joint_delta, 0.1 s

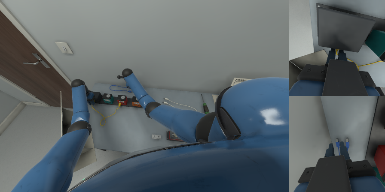R joints -11 34 66 -10 -86 127, 682 -137 859, 27 -13 -96, -85 43 -30, 23. L joints 0 39 57 -2 -98 -28, 643 223 841, -4 3 -100, -47 -88 -1, 14. Torso joints 667. Base. Head -22 56. Camera 93 -25 1581, 52 -20 -83, -37 -93 0

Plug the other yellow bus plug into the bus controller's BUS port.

R501504491501504500500 L498504494504513501486 B500500500
